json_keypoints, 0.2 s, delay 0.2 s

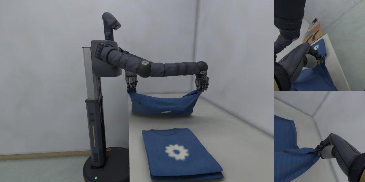R 704 -199 222, 10 23 -97, 39 88 25, 0, tips 15 38 126, 22 51 126, 3 53 126, -12 47 122, -28 49 110. L 236 -247 244, 7 -25 -97, -27 93 -26, 0, tips 14 -40 125, 22 -51 126, 2 -48 125, -12 -47 122, -28 -49 109. Base. Camera 378 -1178 447, -9 97 -23, 100 9 -2
{"right": {"points": [692.2, -227.1, 338.4, 700.4, -208.1, 219.7, 708.2, -190.4, 224.8], "thumb": [15.1, 37.5, 125.6], "index": [22.0, 51.0, 125.9], "middle": [3.3, 52.8, 126.3], "ring": [-12.1, 47.3, 121.7], "little": [-28.0, 48.6, 109.6]}, "left": {"points": [227.9, -216.8, 359.9, 233.6, -237.3, 241.4, 238.9, -255.8, 246.6], "thumb": [13.6, -39.8, 124.7], "index": [22.0, -50.8, 125.8], "middle": [2.0, -48.0, 125.3], "ring": [-12.5, -46.7, 121.9], "little": [-27.7, -48.8, 109.3]}, "base": [0.0, 0.0, 0.000]}

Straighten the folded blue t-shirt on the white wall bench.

{"right": {"points": [692.5, -250.5, 295.0, 700.1, -235.7, 175.8, 709.6, -218.7, 180.2], "thumb": [20.2, 79.9, 103.0], "index": [18.1, 27.9, 114.7], "middle": [4.7, 40.7, 120.0], "ring": [-12.1, 47.2, 121.7], "little": [-27.9, 48.6, 109.6]}, "left": {"points": [228.4, -236.1, 309.6, 235.8, -257.9, 191.4, 241.6, -276.2, 196.9], "thumb": [20.2, -78.2, 103.5], "index": [18.1, -26.8, 114.1], "middle": [4.8, -38.4, 119.5], "ring": [-12.5, -46.8, 122.0], "little": [-27.6, -48.7, 109.3]}}
